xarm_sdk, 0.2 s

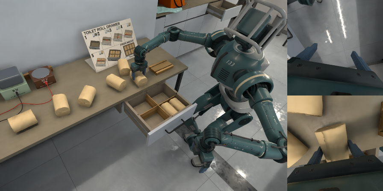R 584 -192 852, 0 0 -100, -90 -44 0, 76. L 370 459 874, 0 0 -100, 0 100 0, 110. Base. Camera 742 817 1727, -14 -68 -72, -99 13 7
right.set_servo_cartesian([583.7, -191.6, 851.5, -179.9, 0.3, -63.6])
right.set_gripper_position(591)
left.set_servo_cartesian([369.7, 459.3, 874.3, -180.0, 0.0, -180.0])
left.set_gripper_position(850)
base.move(0.0, 0.0, 0.0)

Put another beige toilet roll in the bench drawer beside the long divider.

right.set_servo_cartesian([583.7, -191.7, 851.4, -179.9, 0.3, -63.6])
right.set_gripper_position(567)
base.move(-0.1, 0.2, 0.0)
